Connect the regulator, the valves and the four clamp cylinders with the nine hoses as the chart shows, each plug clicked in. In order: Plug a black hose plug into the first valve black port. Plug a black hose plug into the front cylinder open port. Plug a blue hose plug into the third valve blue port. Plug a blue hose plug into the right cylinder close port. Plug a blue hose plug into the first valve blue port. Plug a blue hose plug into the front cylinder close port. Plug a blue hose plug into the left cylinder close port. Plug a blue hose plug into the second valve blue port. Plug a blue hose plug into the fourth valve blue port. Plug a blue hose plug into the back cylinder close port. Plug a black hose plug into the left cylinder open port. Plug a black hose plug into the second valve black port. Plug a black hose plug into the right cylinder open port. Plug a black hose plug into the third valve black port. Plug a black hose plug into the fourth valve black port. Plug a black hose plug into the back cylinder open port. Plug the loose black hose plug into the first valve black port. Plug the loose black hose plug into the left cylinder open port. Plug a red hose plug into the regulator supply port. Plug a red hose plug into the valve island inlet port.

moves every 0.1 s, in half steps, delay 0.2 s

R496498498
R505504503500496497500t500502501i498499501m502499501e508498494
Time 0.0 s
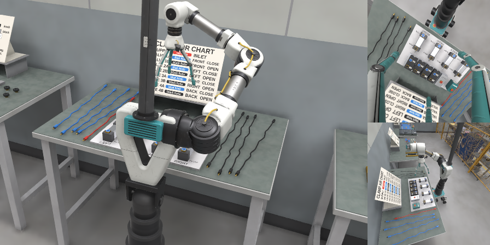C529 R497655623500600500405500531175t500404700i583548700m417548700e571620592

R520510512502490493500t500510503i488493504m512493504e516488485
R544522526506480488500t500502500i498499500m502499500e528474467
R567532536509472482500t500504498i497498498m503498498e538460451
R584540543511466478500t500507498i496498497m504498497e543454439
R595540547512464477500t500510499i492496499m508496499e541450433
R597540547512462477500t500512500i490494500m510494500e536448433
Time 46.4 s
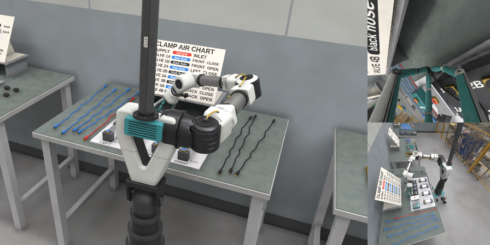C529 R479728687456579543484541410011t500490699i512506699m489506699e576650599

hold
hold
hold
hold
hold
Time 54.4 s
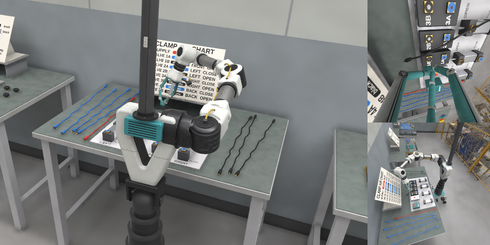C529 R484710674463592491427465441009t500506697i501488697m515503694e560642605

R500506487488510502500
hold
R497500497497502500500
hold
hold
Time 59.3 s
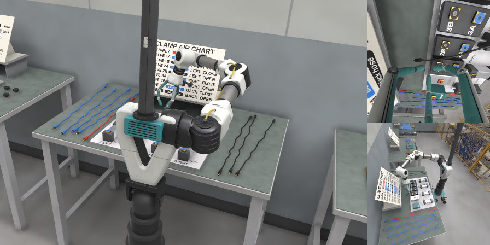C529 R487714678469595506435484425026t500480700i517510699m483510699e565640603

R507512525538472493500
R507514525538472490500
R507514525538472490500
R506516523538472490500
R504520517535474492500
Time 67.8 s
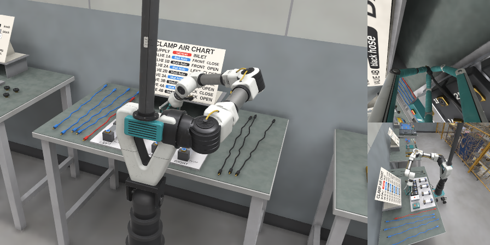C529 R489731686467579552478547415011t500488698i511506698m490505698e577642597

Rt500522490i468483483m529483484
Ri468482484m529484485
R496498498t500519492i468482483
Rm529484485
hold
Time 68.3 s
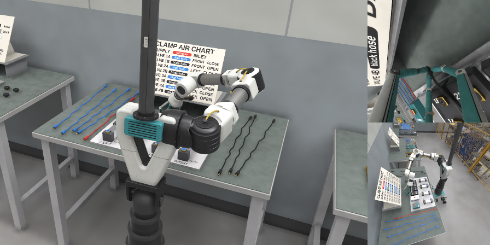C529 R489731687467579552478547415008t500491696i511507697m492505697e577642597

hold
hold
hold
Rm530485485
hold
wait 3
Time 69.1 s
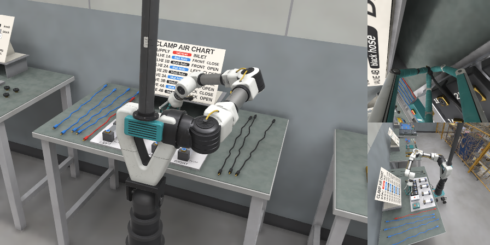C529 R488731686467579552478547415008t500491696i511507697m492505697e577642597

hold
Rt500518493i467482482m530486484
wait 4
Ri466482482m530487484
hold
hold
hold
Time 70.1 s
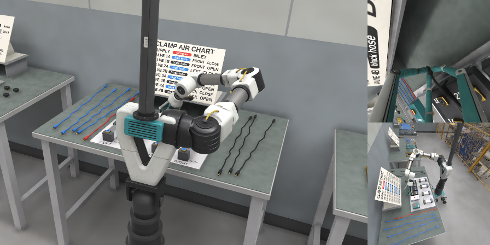C529 R488731686467579552478547415008t500491696i511507697m492505697e577642597

hold
Rt501517494m531488485
hold
hold
hold
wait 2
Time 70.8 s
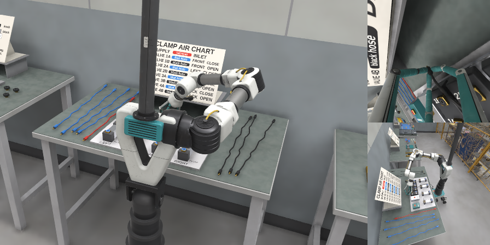C529 R488731686467579552478547415008t500491696i511507698m493505697e577642597

hold
Rt501516494i465483482
hold
R499494498497500500500
R499490498494500499500
R499482498490500498500
R499476498487500497500
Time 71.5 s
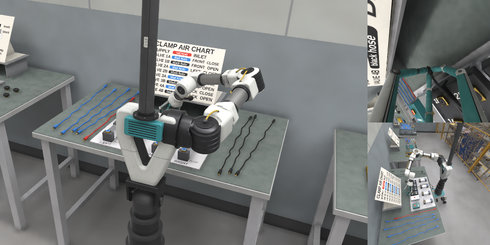C529 R488731686467579552478547415008t500491696i511507698m493505697e577642597

R497470497485500497500
R497466497482500497500t501515495i465483481m531489485
R497466497482500497500
R499466498482500497500
R496468498485500497500
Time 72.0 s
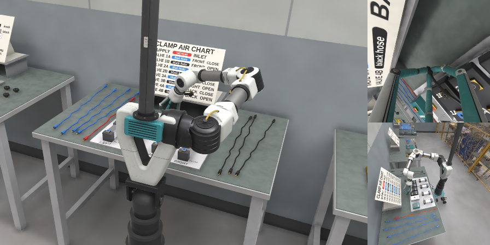C529 R489727686468583546478540411008t500491696i511507698m493505697e576641597

R496472498487500497500
R496480498490500498500
hold
hold
hold
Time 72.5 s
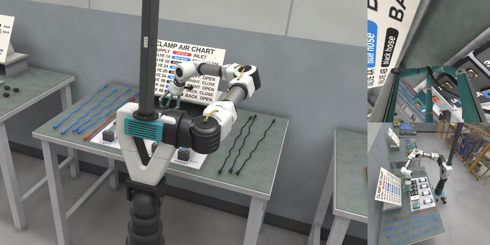C529 R489721685470588536479531407008t500491696i511507698m493506697e574640599

hold
hold
Rt501514495i465482480
hold
hold
R497494497494500499500
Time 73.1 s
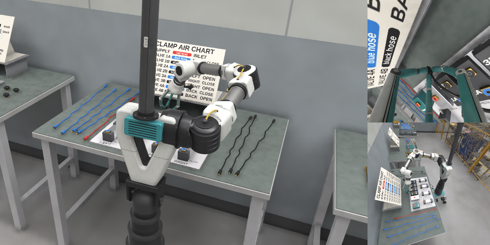C529 R489721685470589534479529407008t500491696i511507698m493505697e573640599

R496490498490500498500
R496484498482500497500
R494482499476500496500t501514495m530490485
R493480498472500494500t501514495
R495478497469500494500t501514496
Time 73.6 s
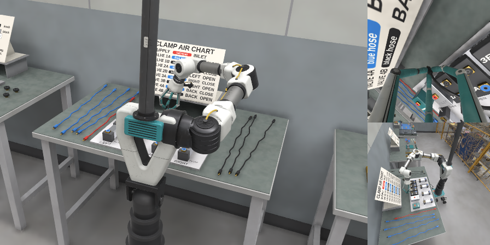C529 R489720685471591529479523405008t500491696i511507698m493505697e571640600

R495476497469500494500t501514495
R496476495471500495500t501514495m530491486
R496480495475500495500t501514495
R496486495481500495500t501514495i464481480
Rt501514495
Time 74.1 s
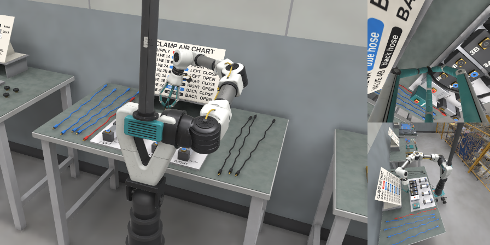C529 R489716683474596511480505402008t500491697i511507698m493505697e561641604

Rt501514495i465481480
R497496497t501514495
Rt501513495
Rt501513495
Rt501513495
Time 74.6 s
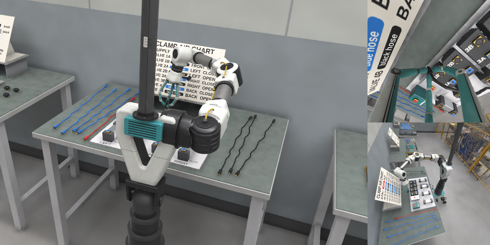C529 R488715682476597502480497402008t500491697i511507698m493505697e556641606

Rt501513496
Rt501513495m529492486
Rt501513495i464481479
Rt501514495
Rt501513496i465481480m529492487
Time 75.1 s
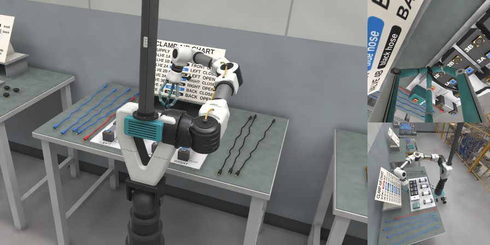C529 R488714682476597503480498402008t500491697i511507698m493505697e556641606

Rt502513496
Rt502513495i465480479
Rt502514495i464480479
Rt502514495m528493487
Rt502514495i465481479
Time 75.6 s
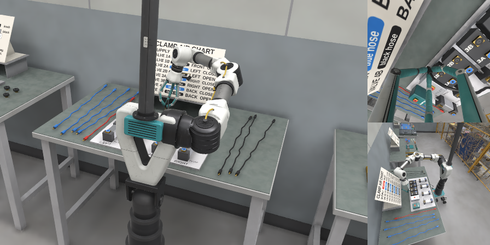C529 R488714682476597503480498402008t500490697i511507697m493505697e556641606

Rt502514495i465481480
Rt502514495
Rt502514495
Rt502514495i466480480
Rt502514495i465480479
Rt502514495
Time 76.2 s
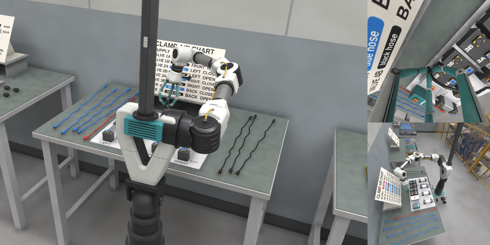C529 R488715682476597503480498402008t500490697i510508697m493505697e556641606

Rt502514495i466480480m528494488
Rt502514495
Rt502514495
Rt502514495
R499498498t502514495
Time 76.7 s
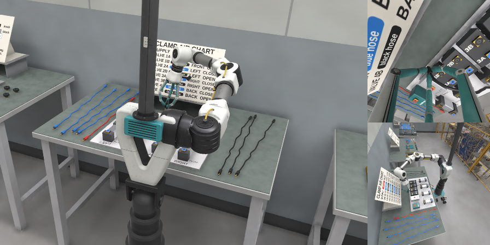C529 R488715682476597503480498402008t500490697i511507697m494506697e556641606

Rt502514495
Rt502514495
Rt502514495m527493488
Rt502514495
Rt502514495
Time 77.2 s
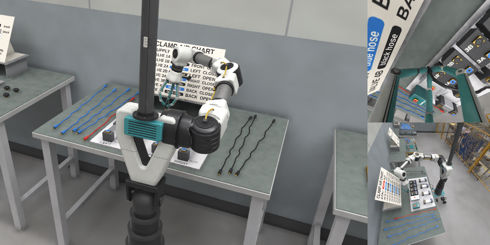C529 R488714682476597503480498402008t500490697i511507697m494506697e556641606

Rt502514495
Rt502514495
Rt502514495i465482480m526492488
Rt502514495
Rt502515495m526491488
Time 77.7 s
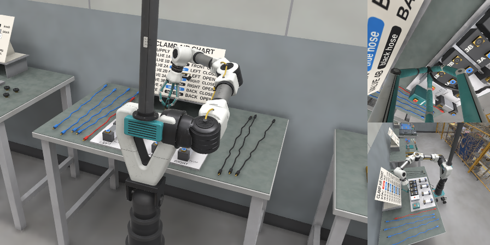C529 R489715682476597503480498402008t500490697i511506697m494507697e556641606

Rt502515494
Rt502515494
Rt502515494
Rt502514495i464482480
Rt502514495
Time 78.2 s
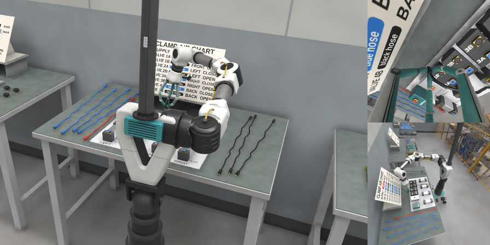C529 R489715682476597503480498402008t500490697i511507697m494507697e556641606

Rt502515494
Rt502515494
Rt502515494i464482479
Rt502515495
R493496495496502498500t502515495m526490488
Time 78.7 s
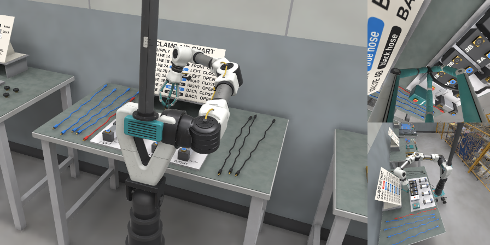C529 R489715682476597503480498402008t500490697i511507697m494507697e556641606

R491494492492506496500t502515494
R485490484487512493500t502515494m525490488
R481486479482518491500t502515494
R477486475480522488500t502515494
R477486475479524486500t502515494
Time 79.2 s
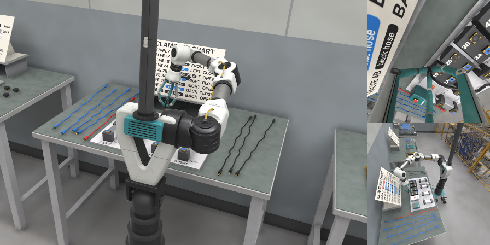C529 R487714681478598499476493403008t500490697i511507697m494506697e554641607

R479490474479524486500t502515495
R481494474479524486500t502515494
R483500473480522488500t502515494i464482479
R486506473480520488500t502515495
R490508478482518491500t502515494
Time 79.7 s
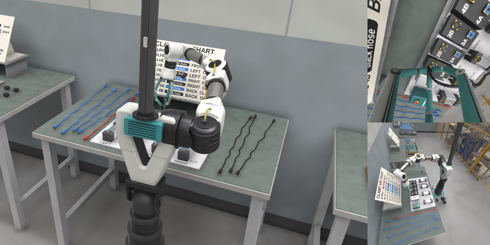C529 R484712675486598487459482411008t500490697i510507697m493506697e545639609

R492506481487514493500t502515494
R493500488491510495500t502516494
Rt502516494
R497498497t502516494
Rt502516494
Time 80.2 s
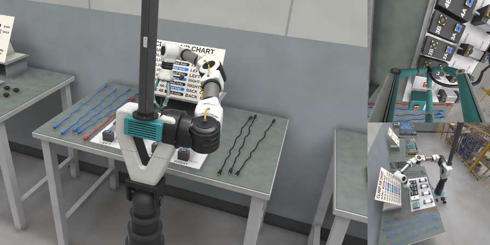C529 R483713671489597479449476417008t500490697i510507697m493506697e539641610

Rt502516494
Rt502516494m525490489
Rt502516494
Rt502516495i464481479
R497498497t502516494i464480478
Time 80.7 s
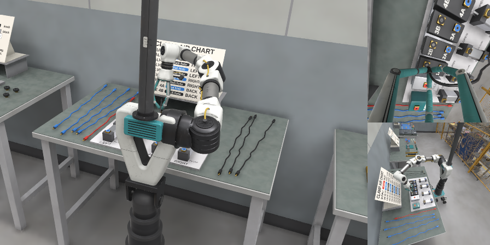C529 R483713671490597478448476418008t500490697i510507697m493506697e538641610

Rt502515495i468479480m521490491
Rt501514495i484486491m514485492
Rt501515495i484486491
Rt501516494i487487492m511487494
R497500497503500497500t501517494
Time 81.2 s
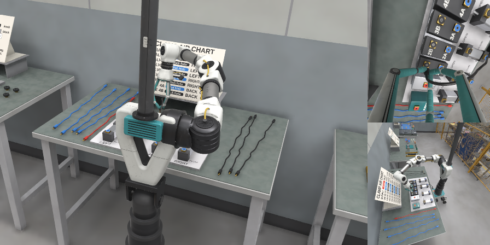C529 R483713670490597478448476418005t500487698i502505694m495507697e538641610

R496504495505500493500t501517493i488487493
R495508494507498492500
R495510494507498489500t501518493i490487494
R493510495
R495510497503500495500
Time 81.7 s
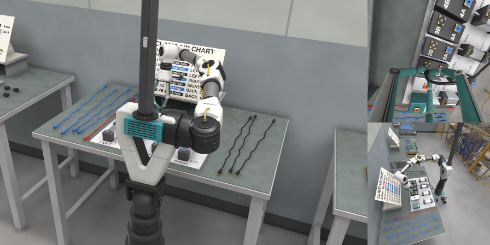C529 R483714670493598480448479417005t500486698i502504694m494507697e538640610

R495510497t501519493i491487494m512487493
R496512495t501519493i492486495e496502501
R497512497
R497512497t501522492i490485494m514485492
R497516497t501525490i487483491m517483489
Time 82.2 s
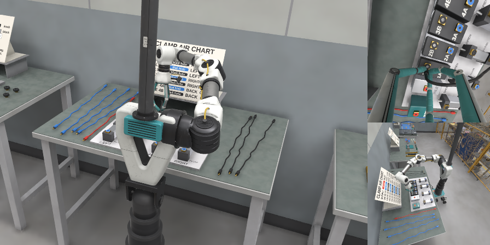C529 R482717670496598482447483417005t500486698i503503694m495507697e538640610

R499518498t501528488i484481489m520480487
R499518498t501527488
R496516498t500522491i477490490m524484487
Ri476492490
Rt500495503i506509507m491504505
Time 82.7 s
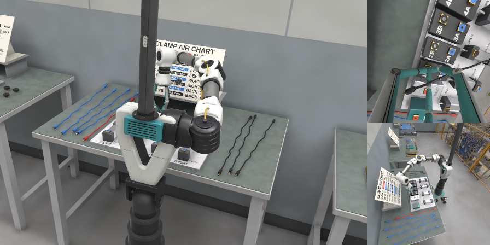C529 R483720670496598482447482417000t500492696i504497693m499502694e538640610

Rt500498501i501505504m497498502
Rt500494502i507508505m492501503
Rt500500501i500501500m500499500
Rt500508498i490494496m510494496
Rt500516494i480489491m519489491
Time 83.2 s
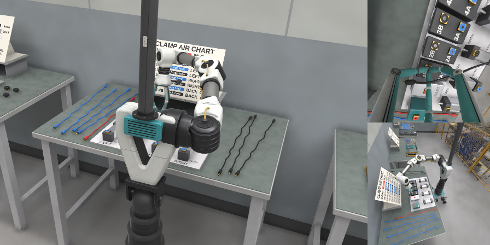C529 R482720670496598482447483417007t500488698i508504698m493504698e538640610

Rt500497501i504503502m495503502
hold
Rt500496502
hold
hold
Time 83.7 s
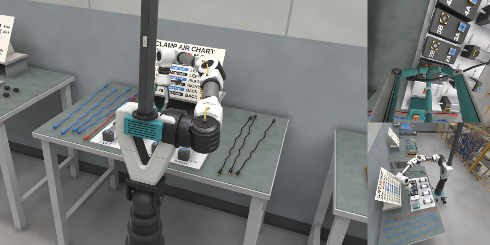C529 R482719670495598482447483417005t500490699i507504698m492504699e538640610

hold
hold
hold
hold
hold
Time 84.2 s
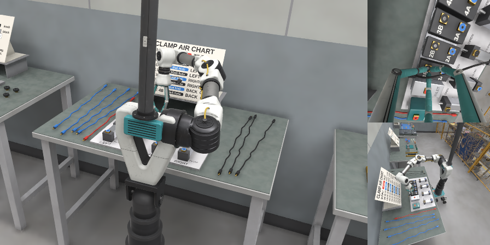C529 R483719670495598482447483417009t500489699i509505699m490505699e538640610

hold
hold
hold
hold
hold
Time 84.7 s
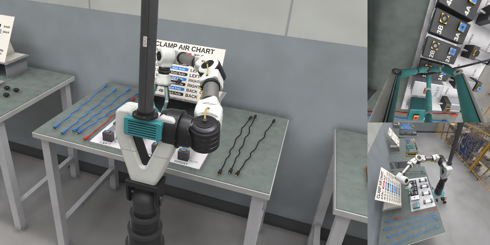C529 R483719670495598482447483417009t500489699i509505699m490505699e538640610

hold
hold
hold
hold
hold
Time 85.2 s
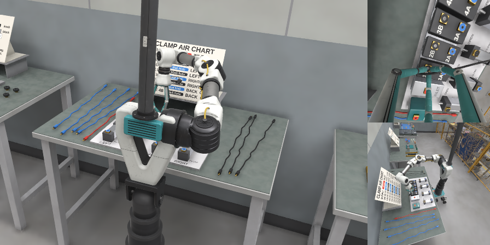C529 R483719670495598482447483417009t500489699i509505699m490505699e538640610

hold
hold
hold
hold
hold
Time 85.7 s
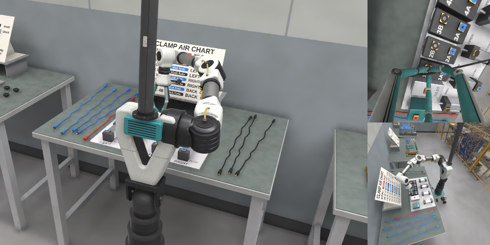C529 R482719670495598482447483417009t500489699i509505699m490505699e538640610

hold
hold
hold
hold
hold
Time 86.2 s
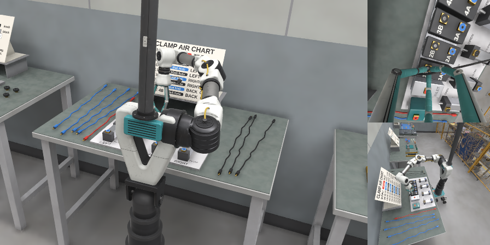C529 R482719670495598482447483417009t500489699i509505699m490506699e538640610

hold
hold
hold
hold
hold
